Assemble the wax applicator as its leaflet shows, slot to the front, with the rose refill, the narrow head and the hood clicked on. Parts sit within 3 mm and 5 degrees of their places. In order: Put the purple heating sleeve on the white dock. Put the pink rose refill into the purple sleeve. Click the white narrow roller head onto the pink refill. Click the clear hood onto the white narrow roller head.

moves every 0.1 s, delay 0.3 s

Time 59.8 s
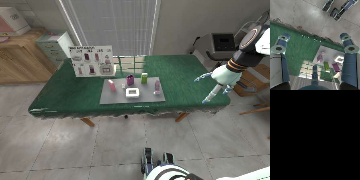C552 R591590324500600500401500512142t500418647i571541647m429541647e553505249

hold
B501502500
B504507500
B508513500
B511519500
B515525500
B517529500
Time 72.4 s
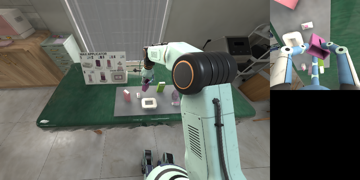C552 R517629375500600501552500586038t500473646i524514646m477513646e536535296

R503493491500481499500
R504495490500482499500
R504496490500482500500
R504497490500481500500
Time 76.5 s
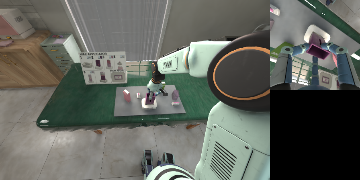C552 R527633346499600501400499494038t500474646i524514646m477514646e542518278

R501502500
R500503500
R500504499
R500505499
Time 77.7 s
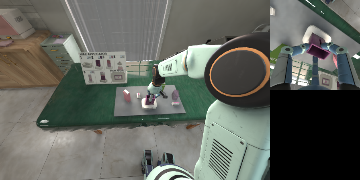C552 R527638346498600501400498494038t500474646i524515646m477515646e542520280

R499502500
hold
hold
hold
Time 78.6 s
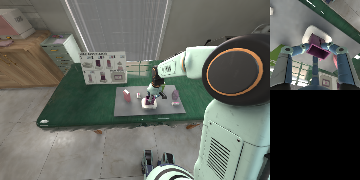C552 R527640346498600501400498494038t500474646i524515646m477515646e542520281

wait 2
R500501500t500505499i487496496m512496496
R500500500t500499500i499500500m501500500
Rt500498500i502501500m498501500
Rt500496500i503502500m497502500
Rt500491500i507504500m493504500
Ri507504500m492504500
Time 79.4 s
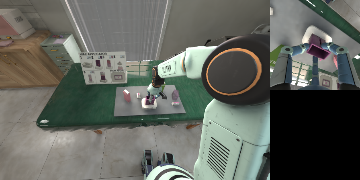C552 R527640346497600501400498494041t500473646i525515647m476515647e542520281

Ri505502500m494502500
R500499500t500498501i502500500
R499497500t500499501
R499495500
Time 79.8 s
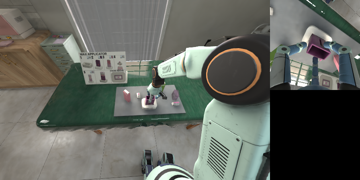C552 R527640346498600501400498494057t500464646i532519647m468519647e542520281

R500491500
R500487500
R499482500
R497478500
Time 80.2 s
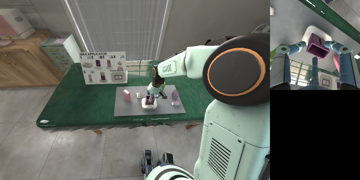C552 R527639346498600501400498494058t500463647i533519647m468519647e542520280

R490478501500502500500
R483480504500505500500
R476487506500510499500
R472494507500514499500
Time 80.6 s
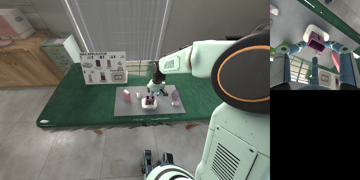C552 R525629346497600501400498495058t500463647i533519647m468519647e542516276

R470498506499516500500
R470498506499516501500
R470498506500516500500
R470498507500516500500
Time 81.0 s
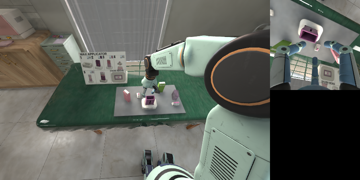C552 R513625348499600501401499515058t500463647i533519647m468519647e538518277

R470498507500516500500
R470499508500516500500
R470499507500516500500
R469500507500516501500
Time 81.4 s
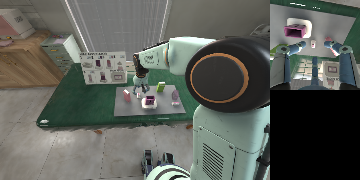C552 R502624351499600501407499536058t500463647i533519647m468519647e534520280

R470504506500516501500
R473509506500515500500
R480514504500511500500
R487517502500507500500
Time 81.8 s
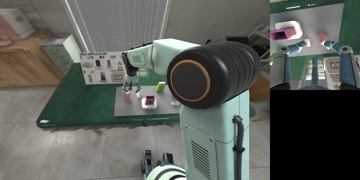C552 R486625354500600501420499560058t500463647i533519647m468519647e525526285

R494516501
R498515500500501501500
R500510500
R500506500
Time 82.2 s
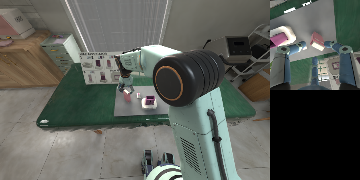C552 R480631355500600500428500569058t500463647i533519647m468519647e521531288

hold
hold
hold
R500503500
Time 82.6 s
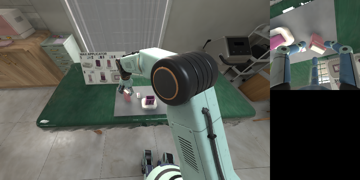C552 R480635355500600500428500570058t500463647i533519647m468519647e520532289

R501507500
R501509500
R501509500
R501508500
R500507500
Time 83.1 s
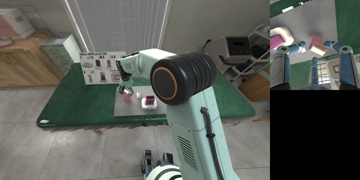C552 R480637355500600500428499570058t500463647i533519647m468519647e520533289

hold
R500502499
hold
R500500500
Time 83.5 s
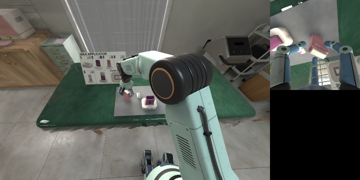C552 R480640355500600500428499570058t500463647i533519647m468519647e520534291

Rt500506500i495498500m505497500
hold
Rt500506500i495497500
Rt500506500i495497500m505497500
Rt500506500i495497500m505497500
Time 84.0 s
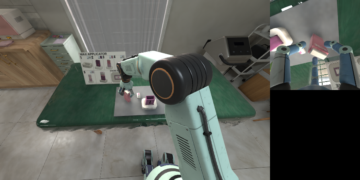C552 R480640355500600500428499570054t500466647i531518647m469518647e520534291

Rt500506500i495497500
Rt500506500i495497500m505497500
Rt500506500i495497500m505497500
Rt500503500i495497500m505497500
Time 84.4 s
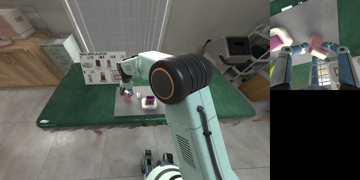C552 R480640355500600500428499570042t500472647i526515647m474515647e520534291

Rt500499500i495497500m505497500
Rt500501499i499499499m501499499
Rt500509497i492496496m508496496
Rt500516494i484492492m515492492
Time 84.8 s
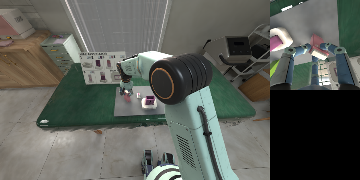C552 R480640355500600500428499570030t500478647i521512647m480512647e520534291

Rt500518492i479489489m521489489
Ri479488488
hold
Rt500511495i482490491m516492492
